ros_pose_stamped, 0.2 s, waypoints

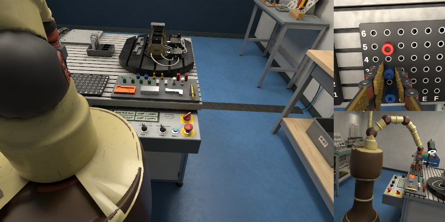R 670 161 937, 0 0 -100, -23 -97 0, 22. Base. Camera -250 -154 1505, 72 -18 -67, -21 -98 4
pose: {position: {x: 0.6703, y: 0.1611, z: 0.9370}, orientation: {x: -0.993, y: 0.115, z: 0.001, w: 0.000}}
gripper: {position: 0.0220}
base: {forward: 0.0000, left: 0.0000, turn_left: 0.000}

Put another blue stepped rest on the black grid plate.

pose: {position: {x: 0.6702, y: 0.1611, z: 0.9371}, orientation: {x: -0.993, y: 0.115, z: 0.001, w: 0.000}}
gripper: {position: 0.0332}
base: {forward: -0.0001, left: -0.0001, turn_left: 0.000}
